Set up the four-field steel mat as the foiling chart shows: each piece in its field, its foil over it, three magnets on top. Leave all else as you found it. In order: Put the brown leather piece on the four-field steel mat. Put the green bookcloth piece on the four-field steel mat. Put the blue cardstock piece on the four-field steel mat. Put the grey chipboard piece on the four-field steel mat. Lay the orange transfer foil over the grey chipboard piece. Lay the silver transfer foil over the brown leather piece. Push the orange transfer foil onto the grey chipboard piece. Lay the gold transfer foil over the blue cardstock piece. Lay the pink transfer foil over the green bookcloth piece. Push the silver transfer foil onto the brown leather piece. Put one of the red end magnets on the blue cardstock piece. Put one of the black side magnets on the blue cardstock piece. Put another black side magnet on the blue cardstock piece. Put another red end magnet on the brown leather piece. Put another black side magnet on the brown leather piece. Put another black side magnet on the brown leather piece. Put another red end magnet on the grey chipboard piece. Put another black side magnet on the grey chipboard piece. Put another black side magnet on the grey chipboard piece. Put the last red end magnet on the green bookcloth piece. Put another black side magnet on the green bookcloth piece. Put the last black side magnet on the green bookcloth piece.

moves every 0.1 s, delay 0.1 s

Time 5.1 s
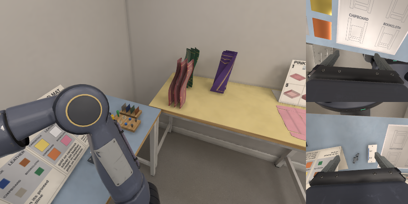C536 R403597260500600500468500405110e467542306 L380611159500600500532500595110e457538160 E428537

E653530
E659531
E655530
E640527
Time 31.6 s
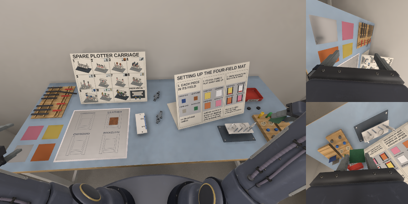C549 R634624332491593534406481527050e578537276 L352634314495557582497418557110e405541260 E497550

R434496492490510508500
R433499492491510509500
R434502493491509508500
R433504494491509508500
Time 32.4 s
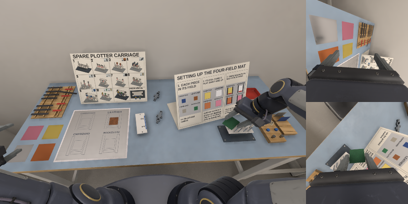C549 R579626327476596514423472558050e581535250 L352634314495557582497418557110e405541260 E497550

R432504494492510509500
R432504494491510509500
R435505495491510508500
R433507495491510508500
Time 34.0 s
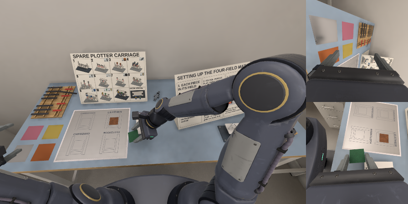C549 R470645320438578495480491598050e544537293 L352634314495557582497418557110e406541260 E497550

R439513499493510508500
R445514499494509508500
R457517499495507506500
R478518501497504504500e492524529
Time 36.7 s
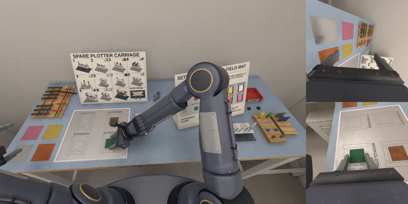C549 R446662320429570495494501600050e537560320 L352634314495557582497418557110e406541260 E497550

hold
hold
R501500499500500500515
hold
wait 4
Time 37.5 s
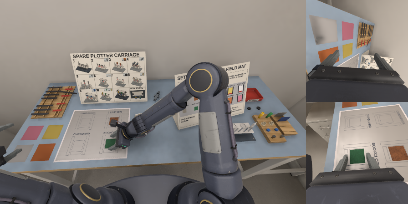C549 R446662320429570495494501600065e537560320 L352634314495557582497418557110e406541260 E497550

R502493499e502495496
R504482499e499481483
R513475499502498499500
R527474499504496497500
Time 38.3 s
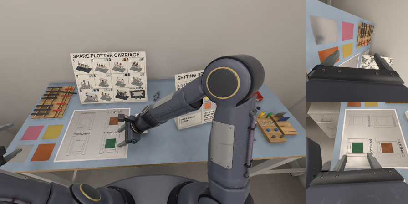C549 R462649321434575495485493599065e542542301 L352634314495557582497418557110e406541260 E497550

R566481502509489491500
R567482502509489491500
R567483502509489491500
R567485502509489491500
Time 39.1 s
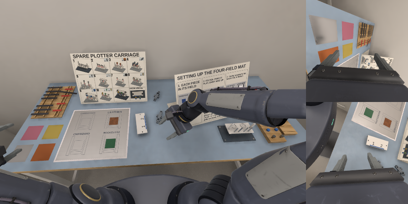C549 R519634323455589500452476584065e572533266 L352634314495557582497418557110e405541260 E497550

R568486504509489491500
R568488505509489491500
R567491504509490491500
R568493505509489491500
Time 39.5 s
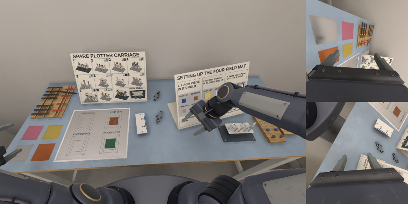C549 R546629325465593506437472573065e580535253 L352634314495557582497418557110e405541260 E497550

R569494505509489491500
R568495505509489491500
R569494505509489491500
R568494506509489492500
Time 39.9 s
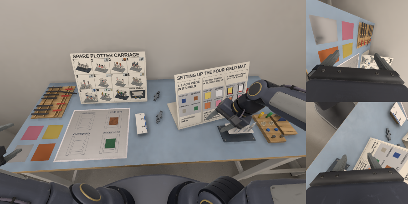C549 R574627326475596514424472559065e581536249 L352634314495557582497418557110e405541260 E497550

R568495506509489492500
R569495505510489491500
R569495505510490491500
R568496506509490491500
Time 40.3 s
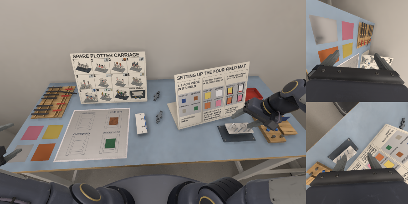C549 R602624329483596523413474543065e578534254 L352634314495557582497418557110e405541260 E497550

R567500507509490491500e488499553
R566504508509490491500e494506561
R567508510510489491500
R567514510510489491500
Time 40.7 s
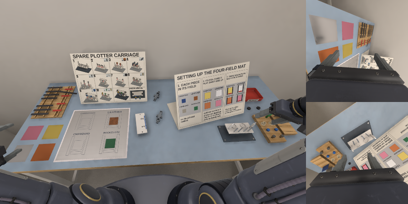C549 R625624331489594532406479529065e575535271 L352634314495557582497418557110e405541260 E497550

R564517511510490492500
R565518511510490492500
R565518512510490491500
R565518511510490491500
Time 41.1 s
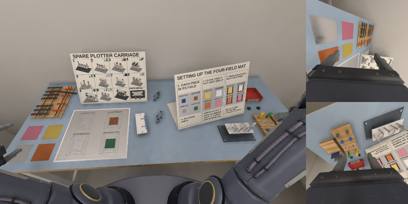C549 R656631336494590544401489510065e592551292 L352634314495557582497418557110e405541260 E497550

R557519512509491492500
R546522512508493494500e536544510
R531523513506495496500e526536508
R515522512
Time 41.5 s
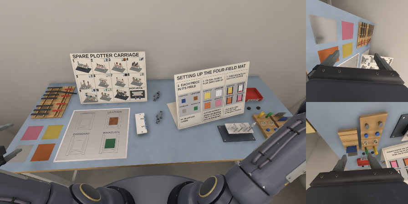C549 R676639340497585552400498497065e605564295 L352634314495557582497418557110e405541260 E497550

R505516509
R500508505501500499500
R500502501
hold
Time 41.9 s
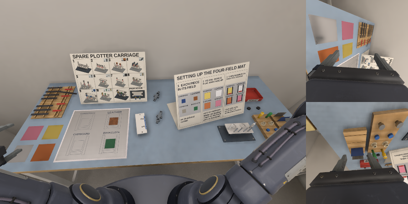C549 R680646344497584554400500495065e609572297 L352634314495557582497418557110e405541260 E497550

hold
hold
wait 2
R498499499
hold
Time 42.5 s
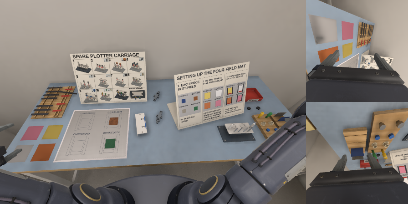C549 R680646344497584554400500495065e609572297 L352634314495557582497418557110e405541260 E497550

hold
hold
R499506505
R499513510
R499516512
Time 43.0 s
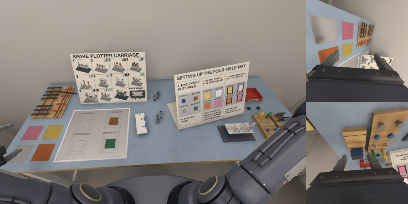C549 R679648346497584554400500495065e609573298 L352634314495557582497418557110e405541260 E497550

R499515510
R499513508
R499510507
R499506504
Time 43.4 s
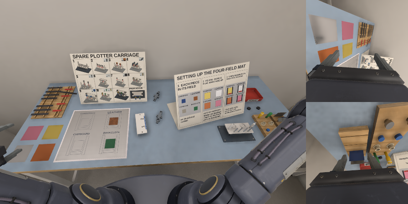C549 R679654350497584554400500495065e610577300 L352634314495557582497418557110e405541260 E497550

R499502501
hold
R500500499
hold
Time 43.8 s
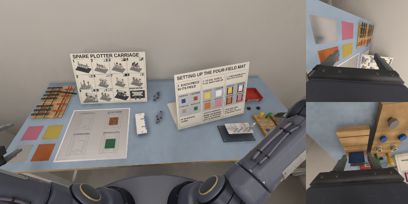C549 R679656351497584554400500495065e610578301 L352634314495557582497418557110e405541260 E497550

R500499499
R500498499500500500483
hold
hold
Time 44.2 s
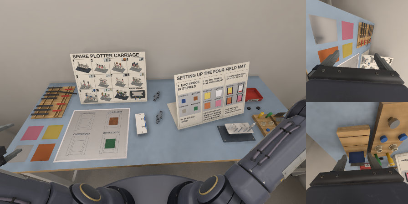C549 R679655351497584554400500495061e610578301 L352634314495557582497418557110e405541260 E497550

hold
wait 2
R499497499
R499487499
R499476498
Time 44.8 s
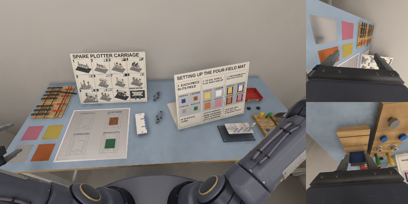C549 R679655351497584554400500495050e610577300 L352634314495557582497418557110e405541260 E497550

R498468494499501500500
R494467488498502501500
R486461476496505504500e482470492
R475459466494507506500e474461489
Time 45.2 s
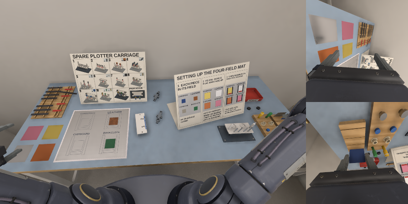C549 R678644349498585553400499497050e607571299 L352634314495557582497418557110e405541260 E497550

R456463466492509507500e462451486
R438470472491510508500e452446481
R427479481491510509500e449450474
R424485487491510508500e453457465
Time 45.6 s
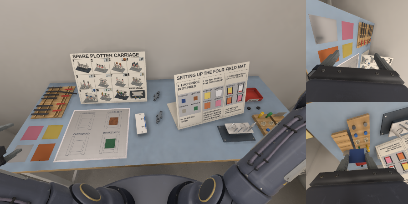C549 R658628336495590544401489511050e587547290 L352634314495557582497418557110e405541260 E497550

R423488489491510508500e460463453
R425490489491509508500e476472439
R423493490491509509500e491482429
R422498491491509508500
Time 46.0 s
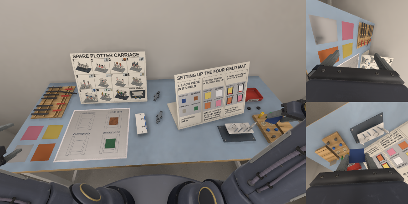C549 R627624331491594534406481527050e576534266 L352634314495557582497418557110e405541260 E497550

R419502493491510508500
R422504494491510508500
R421505494491510508500
R419506493491510508500
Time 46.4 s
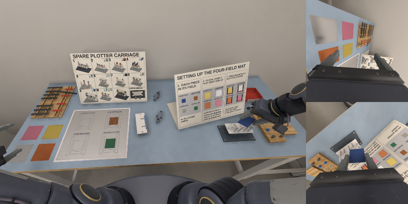C549 R594625329484596524413475543050e581536247 L352634314495557582497418557110e405541261 E497550

R419506493491510509500
R420506494491510509500
R421506495491509509500
R420506496492509509500
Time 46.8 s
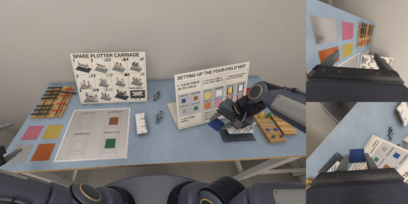C549 R566627327478596516422472556050e582536247 L352634314495557582497418557110e405541260 E497550

R418507499492510509500
R419508502491510508500
R420510505491510509500
R420511507492510509500
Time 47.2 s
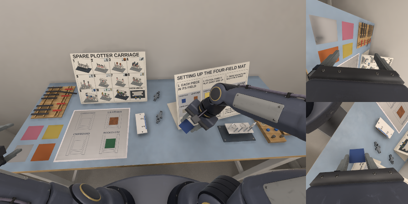C549 R533630326469595508434472570050e576534260 L352634314495557582497418557110e405541260 E497550

R421510508492510509500
R421510508492510509500
R421510509492510509500e452505541
R420510509492510509500e450509538
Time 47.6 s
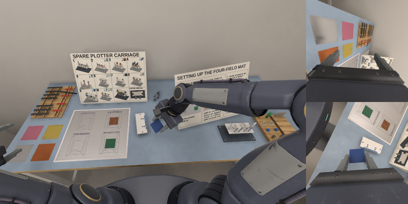C549 R501635329459591502448475582050e561533278 L352634314495557582497418557110e406541260 E497550

R419510509492511509500
R420510509492511509500
R420510510492511509500
R421510511492510509500
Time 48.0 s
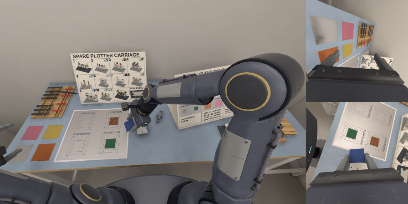C549 R464640333448586497465482592050e536540295 L352634314495557582497418557110e406541260 E497550

R422511515492510509500
R423512520492511509500
R425512525492511509500
R427513528492510509500
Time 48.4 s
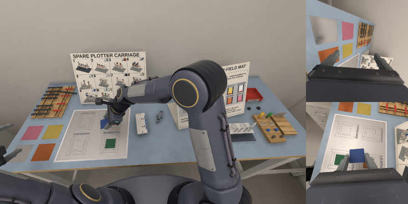C549 R437644339440580495478489597050e521549303 L352634314495557582497418557110e406541260 E497550

R433514528493510509500
R443515525495509508500
R462517517497506506500
R482520508498503503500
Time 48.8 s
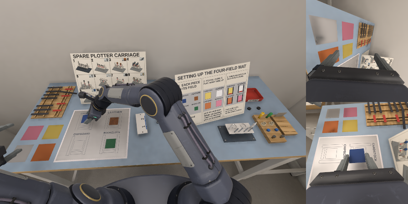C549 R409650349431573496492499600050e503568310 L352634314495557582497418557110e406541260 E497550

R495515504
R499507501
R500501500501500501500
hold
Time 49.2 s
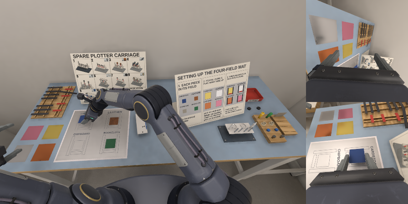C549 R404656352430571496495500600050e500575312 L352634314495557582497418557110e406541260 E497550

R501500500
hold
hold
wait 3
R502499499
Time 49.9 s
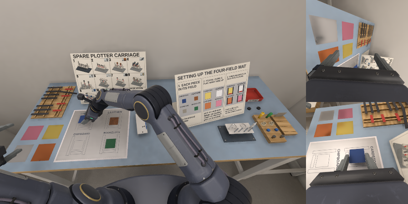C549 R404656352429571496495500600050e500576313 L352634314495557582497418557110e406541260 E497550

hold
hold
hold
R501507499500500498500
R501514499500500496500
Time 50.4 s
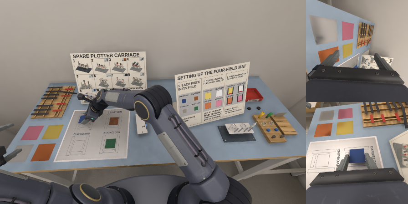C549 R404657352430571496495500600050e499576313 L352634314495557582497418557110e406541260 E497550

R501515498500499496500
R501510499
R501505499
R501502500
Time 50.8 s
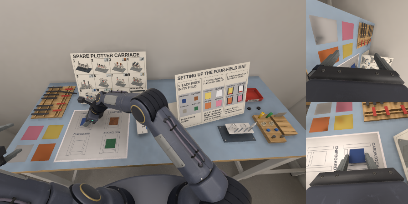C549 R404662352433574495494500600050e497579312 L352634314495557582497418557110e406541260 E497550

R501500499
hold
hold
R501498499500500500515
hold
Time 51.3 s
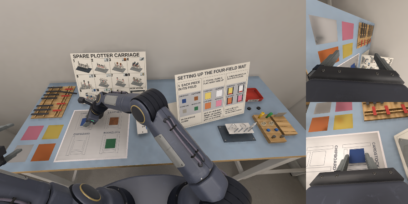C549 R404662352433574495494500600050e497579312 L352634314495557582497418557110e406541260 E497550

hold
hold
hold
hold
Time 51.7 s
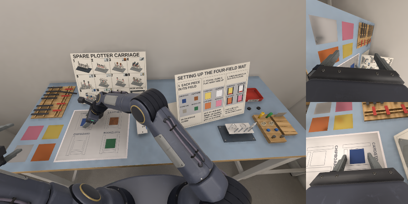C549 R404662352433574495494500600065e497579312 L352634314495557582497418557110e406541260 E497550

R502493499
R504482498501500500500
R514474494502498499500
R528474487503496497500
R544477480505494495500
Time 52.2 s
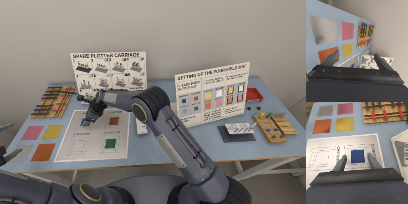C549 R407656351433574496493499600065e499574311 L352634314495557582497418557110e406541260 E497550

R557477474507492493500
R566478472508490492500
R569480473508489492500
R573482477508489492500
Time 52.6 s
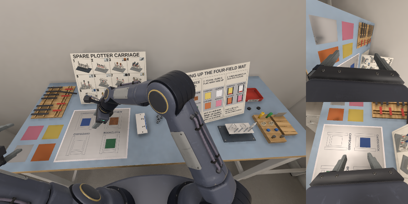C549 R431646341441581497480490597065e518550302 L352634314495557582497418557110e406541260 E497550

R575484482508490492500
R575487486508490492500
R577488488508489492500
R577490489507489492500
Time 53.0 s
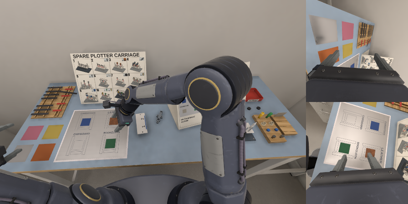C549 R461640334450586499465481592065e537538292 L352634314495557582497418557110e406541260 E497550

R578490490507490492500
R577490491508490492500
R577489491508490491500
R578489491508490491500
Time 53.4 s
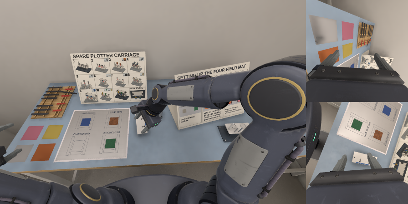C549 R491636330459591503451475583065e556533279 L352634314495557582497418557110e406541260 E497550

R578489491508490492500
R578490491508490492500
R578490492508490491500
R577490493508490491500
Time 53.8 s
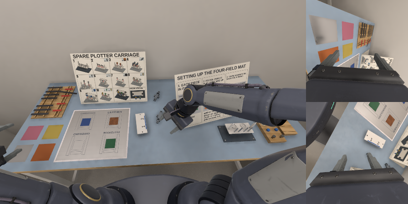C549 R519632327467594508438472574065e570532267 L352634314495557582497418557110e405541260 E497550

R577491496508490492500
R577492499507490492500
R578493502507490491500
R578493504508490491500
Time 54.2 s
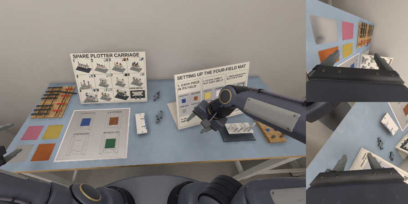C549 R553628326476596515424472559065e583537247 L352634314495557582497418557110e405541261 E497550

R578493505508490492500e507506483
R579494505508490492500
R579494506508490491500
R579493506508491491500
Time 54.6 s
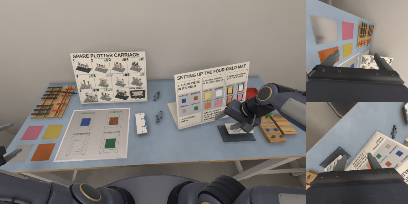C549 R584625328483596524414474544065e584538243 L352634314495557582497418557110e405541260 E497550

R578494506508490492500
R571496506508491493500
R561498507507492493500
R553499508506494493500e470493572
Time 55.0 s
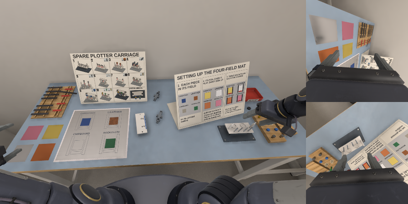C549 R611624330488594531408478531065e581535251 L352634314495557582497418557110e405541260 E497550

R553502511506494493500e484504572
R553508512506493494500e506515561
R552512513506493494500e518521550
R557514515507492494500e528529545
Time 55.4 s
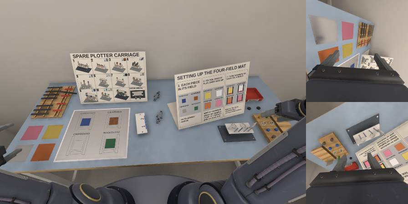C549 R635626334493592539403485519065e577539284 L352634314495557582497418557110e405541260 E497550

R563516519508491493500e539538540
R568518521509490492500e546545533
R570519521509490492500
R563521520508492493500
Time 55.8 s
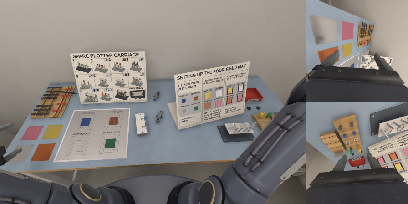C549 R657632341495589546401491507065e589551296 L352634314495557582497418557110e405541260 E497550

R550522519507494494500
R532522517505496496500
R515520513503498497500
R504514509
